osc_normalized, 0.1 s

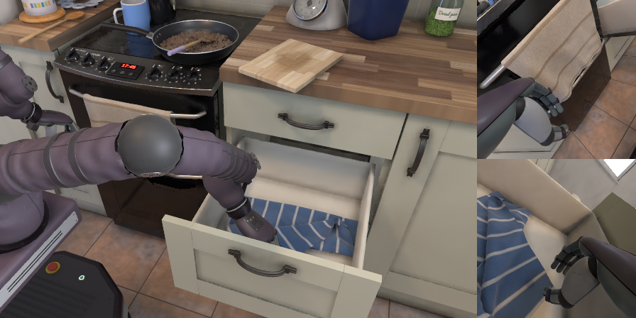R 319 -652 537, -1 -1 -100, -23 -97 1, 37, tips 15 16 139, 20 68 141, 4 68 140, -13 68 136, -27 71 121. L 416 24 645, 0 0 -100, -93 37 0, 25, tips 15 -22 140, 21 -61 141, 4 -62 141, -13 -62 136, -27 -65 120. Camera -300 -817 1391, 72 26 -64, 34 -94 0

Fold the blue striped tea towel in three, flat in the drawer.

[-0.016, 0.008, -0.056, 0.000, 0.000, 0.000, 0.35, 0.000, 0.000, 0.000, 0.000, 0.000, 0.000, 0.000, 0.000, 0.000, 0.000, 0.000, 0.000, 0.000, 0.000, 0.000, 0.000, 0.000, 0.000, 0.000, 0.000, 0.000, 0.56, 0.000, 0.000, 0.000, 0.000, 0.000, 0.000, 0.000, 0.000, 0.000, 0.000, 0.000, 0.000, 0.000, 0.000, 0.000]
